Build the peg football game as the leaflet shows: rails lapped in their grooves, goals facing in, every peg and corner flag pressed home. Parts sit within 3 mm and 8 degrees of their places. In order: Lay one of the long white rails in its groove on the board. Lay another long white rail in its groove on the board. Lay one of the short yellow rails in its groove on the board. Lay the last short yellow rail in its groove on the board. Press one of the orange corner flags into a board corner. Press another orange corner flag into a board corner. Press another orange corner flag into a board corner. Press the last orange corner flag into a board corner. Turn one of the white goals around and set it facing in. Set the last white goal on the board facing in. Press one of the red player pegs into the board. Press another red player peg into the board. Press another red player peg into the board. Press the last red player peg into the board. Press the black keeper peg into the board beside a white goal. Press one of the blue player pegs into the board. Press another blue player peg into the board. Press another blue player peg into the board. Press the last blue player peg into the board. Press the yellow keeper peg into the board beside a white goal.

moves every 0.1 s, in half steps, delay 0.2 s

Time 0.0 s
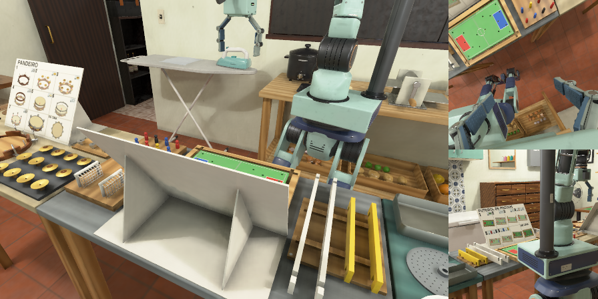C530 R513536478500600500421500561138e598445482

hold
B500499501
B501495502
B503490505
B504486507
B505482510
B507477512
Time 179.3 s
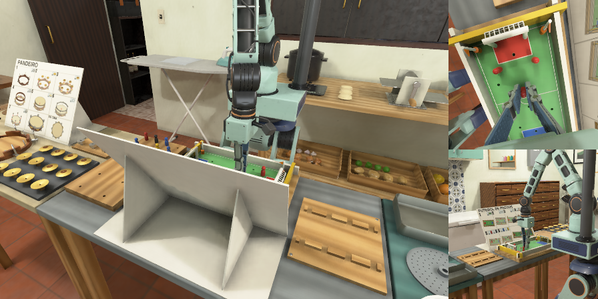C530 R513606397500600499458500409013e514460440

R498502501
hold
R498500501
R498500501500500500504
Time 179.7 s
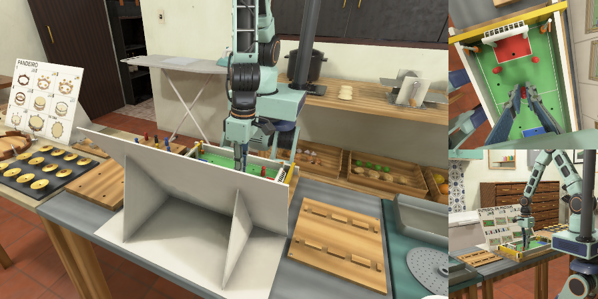C530 R513606397500600499458500409013e514460440

hold
R500500500
hold
hold
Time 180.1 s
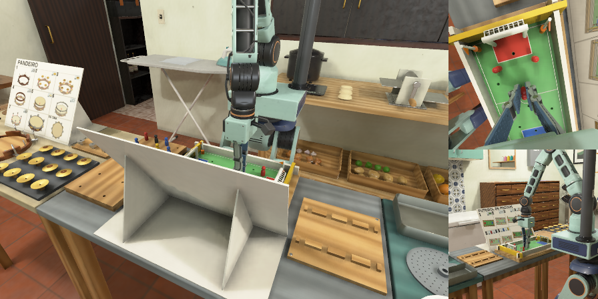C530 R513606397500600499458500409013e513460440

hold
hold
hold
R498494501500500500504
R497490502
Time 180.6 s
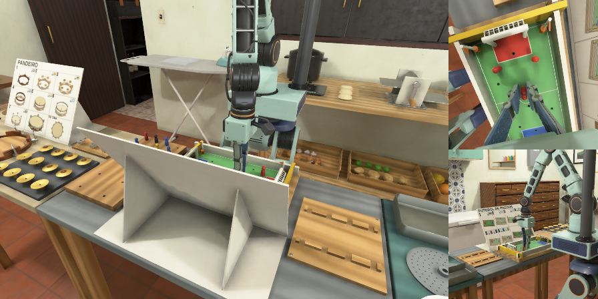C530 R513606397500600499458500409017e514460440

R497488502
R497490502
hold
hold
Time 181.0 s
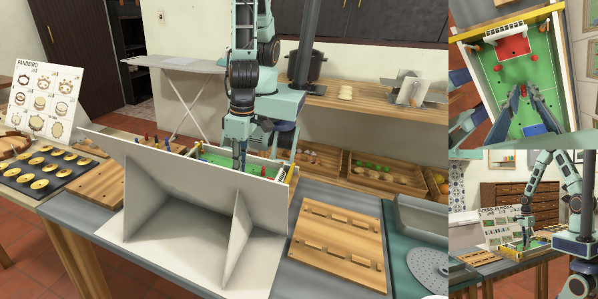C530 R512604398500600499458500409021e514458442

R500500500
hold
R500500500500500500491
hold
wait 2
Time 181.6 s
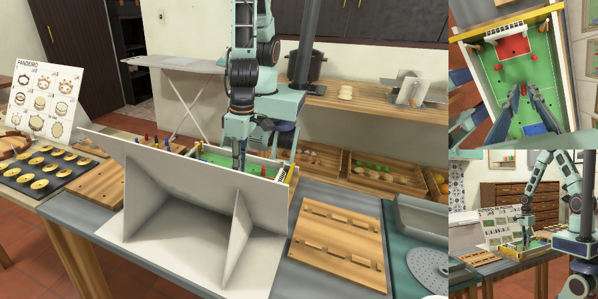C530 R512604398500600499458500409013e514458442

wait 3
R502500499
R503500498
R505500497
R505500497
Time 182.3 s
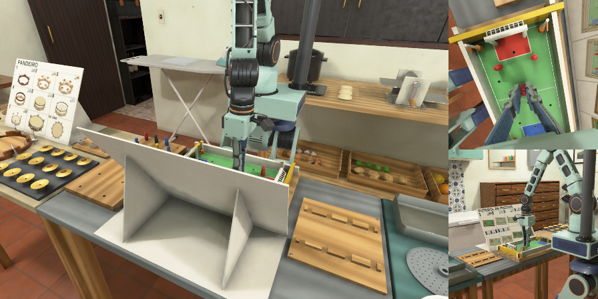C530 R512604398500600499458500409014e514458442

R505502497
R502502496
hold
hold
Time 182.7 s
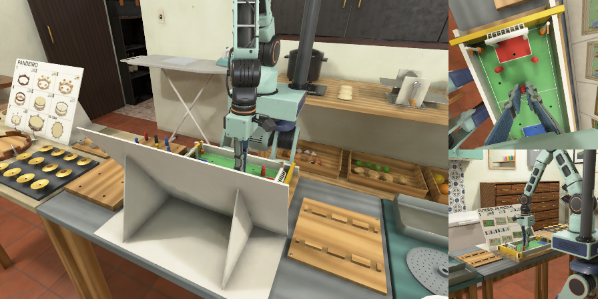C530 R513604397500600500458500409014e514459441

hold
hold
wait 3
R497504499
R497506499
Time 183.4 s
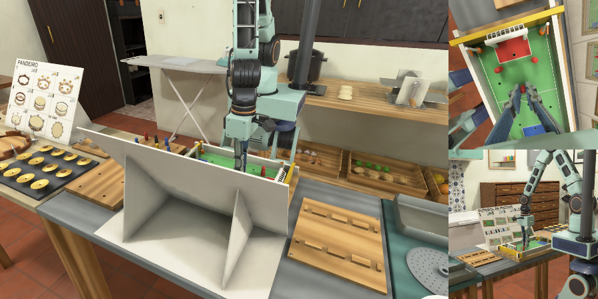C530 R513604397501600500458500409013e514459441

hold
R500504500
hold
hold
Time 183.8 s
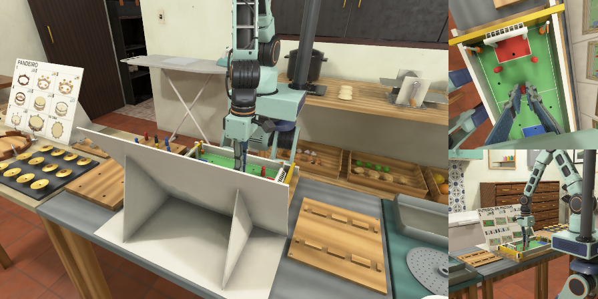C530 R513605397501600500458500409014e514459441

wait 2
R497502499
R498502501
R498502501
hold
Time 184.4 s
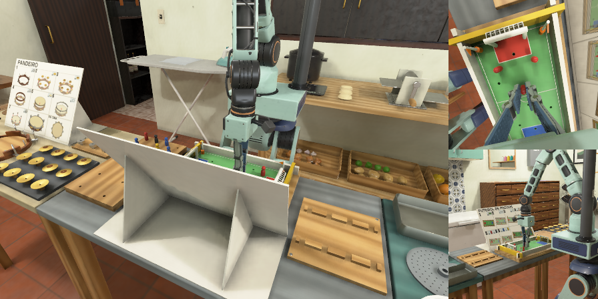C530 R513605397501600499458500409013e514459441

hold
R500502500500500500493
R498502501500500500493
R498502501500500500493
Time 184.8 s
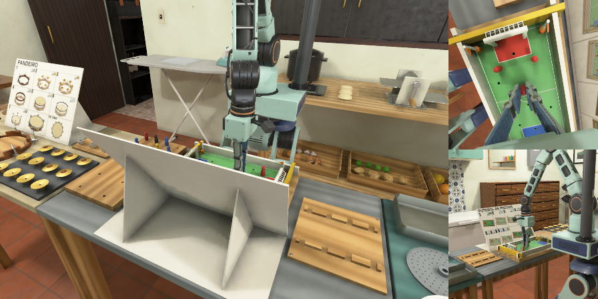C530 R513605397501600499458500409013e514459441

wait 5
R498504501
hold
R498506501
R498508501
R498508501
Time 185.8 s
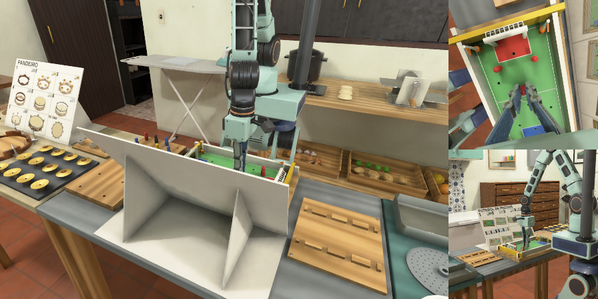C530 R513605397501600499458500409012e513459441

R498508501
R498508501
R498510501501500502500
hold
R498510501
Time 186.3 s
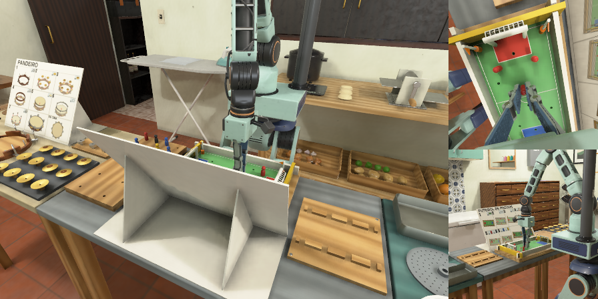C530 R513606397501600499458500409012e513459440

R498510501
hold
hold
R498508501
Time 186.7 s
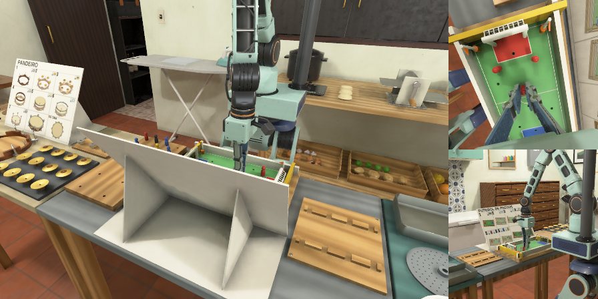C530 R513607397500600499458499409012e513460440

hold
hold
R498504501
R498502501500500500514
R498500501500500500509
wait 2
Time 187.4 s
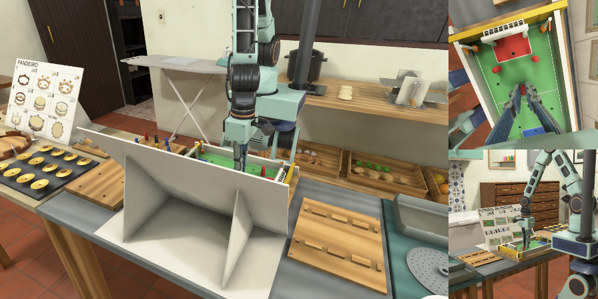C530 R513607397500600499458499409012e513460440

hold
hold
R500500500
hold
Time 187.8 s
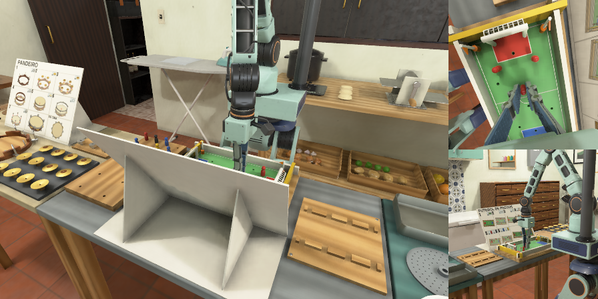C530 R512607397500600499458499409022e513460440

hold
hold
R502494499
R502486499
R500474500
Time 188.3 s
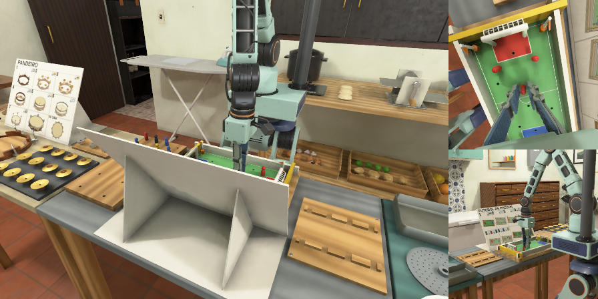C530 R513606397500600499458500409022e514460440

R498460501
R495444503
R486434511
R461454528
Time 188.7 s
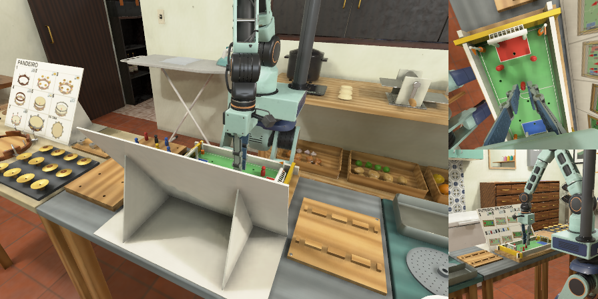C530 R512597397500600499458499409022e515455447

R434480546
R421496551
R422500553500500500504
R425502554
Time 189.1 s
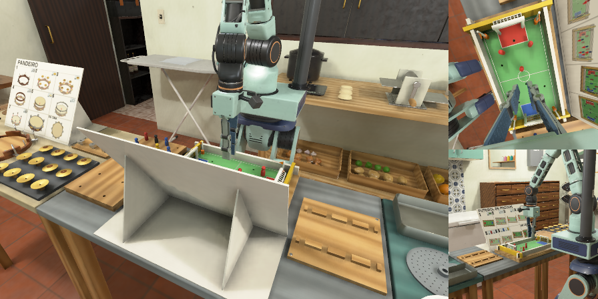C530 R500591406500600499458499409022e514451457

R425502554
R421502556
R423500555
R424498556
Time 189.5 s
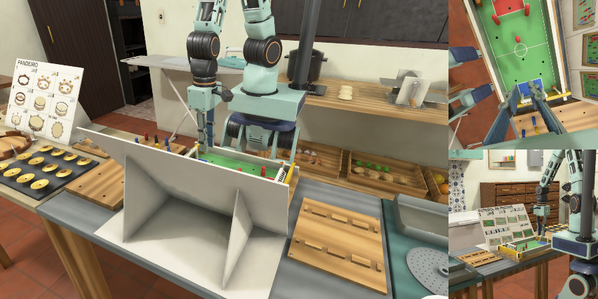C530 R483591417501600499458499409026e509451463

R426498555
R425500554
R426502551
R426502551
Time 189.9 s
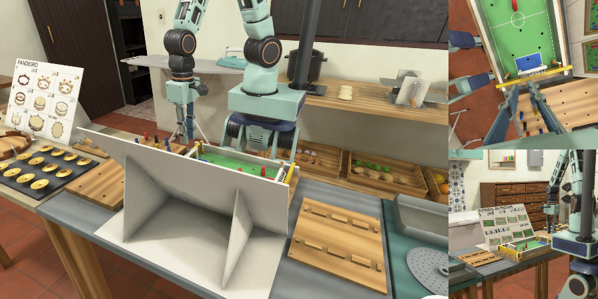C530 R467591429501600499458499409026e503452468

R427502553
R425500558
R426500560
R424500556
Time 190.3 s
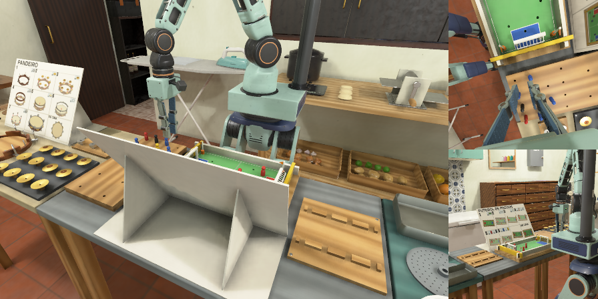C530 R450591440501600499458499409026e496454473

R423502550
R422502553
R429504553
R449530539
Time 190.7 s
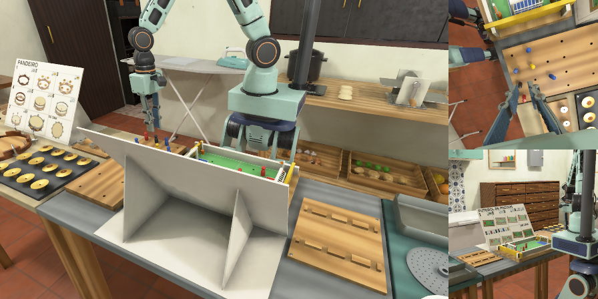C530 R433592452501600499458499409026e488458478

R470558520
R486562508
R498550504
R504534502501500502500
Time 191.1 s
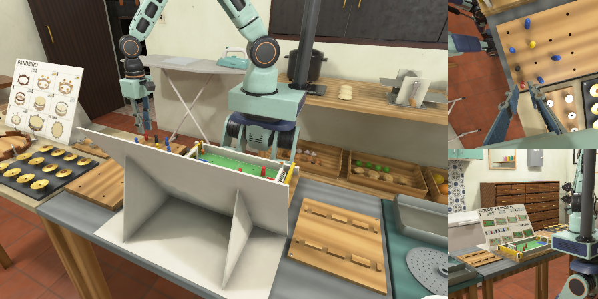C530 R425601458501600499458499409026e478465480

R503522501
R500510500
hold
hold
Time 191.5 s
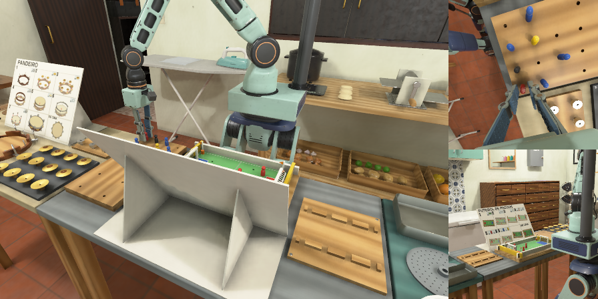C530 R426607458500600499458499409026e475468479

hold
R501498502500500500495
R501496502500500500474
hold
hold
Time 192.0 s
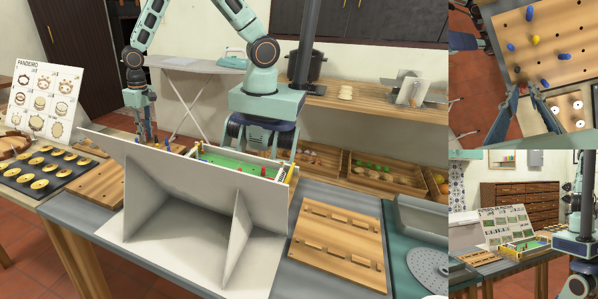C530 R426606458500600499458499409013e475467479

hold
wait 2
R500494500
R500484500
R501470502
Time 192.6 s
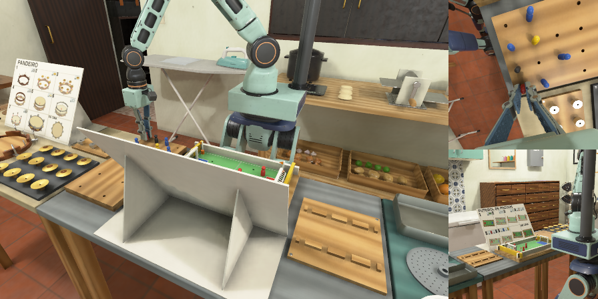C530 R426606458500600499458500409013e476467479

R501456502
R502440499
R504432491
R523448468
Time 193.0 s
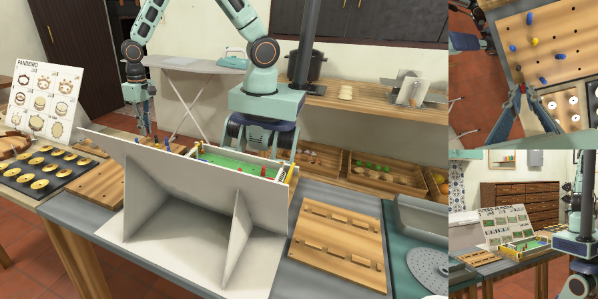C530 R426598459500600499458499409013e482462480

R543472447
R556490437
R561498438
R563502437
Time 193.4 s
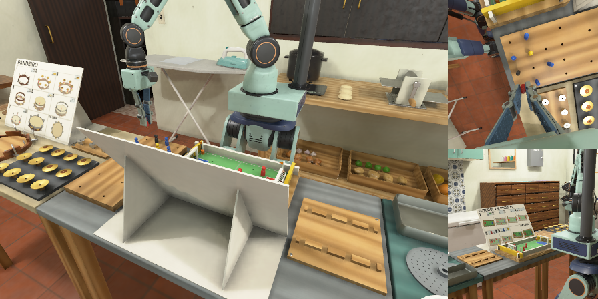C530 R432589451500600500458499409013e490457477

R562502436
R559504435
R561504434
R563502437
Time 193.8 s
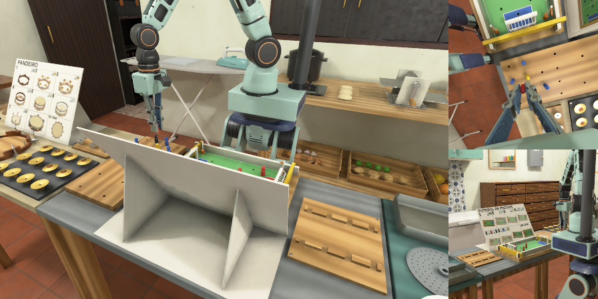C530 R446589437500600500458500409013e495455471

R563500437
R561500438
R559500435
R560500432
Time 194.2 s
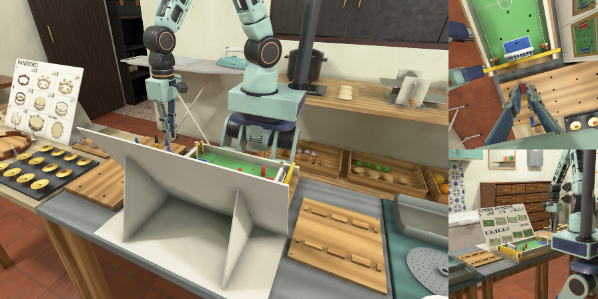C530 R460589424500600500458500409013e500454465

R558502433
R560502432
R559502435
R560500437
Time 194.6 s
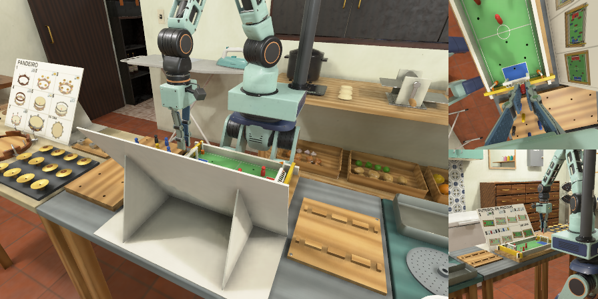C530 R473590409500600500458500409013e503455458

R558502438
R547522449
R531544466
R514550480
